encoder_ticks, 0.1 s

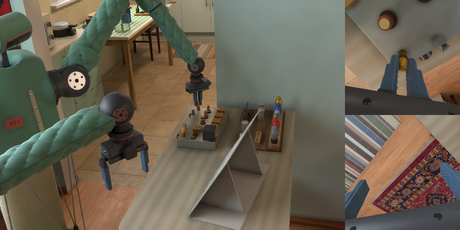R joints 89 17 -70 88 -92 110 -109, 797 68 330, 0 0 -100, 0 100 0, 110. L joints 19 135 -82 114 130 -32 127, 175 863 86, -1 0 -100, -24 -97 0, 13. Torso joints 580. Base. Camera 1647 -378 972, -73 53 -44, 62 78 -8
3062,2242,1256,3051,1003,3297,803,110,2261,3580,1116,3349,3526,1679,3496,13,580,0,0,2048

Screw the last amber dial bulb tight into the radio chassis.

3061,2243,1255,3050,1003,3297,802,110,2344,3572,1098,3348,3445,1629,3223,9,580,0,0,2048
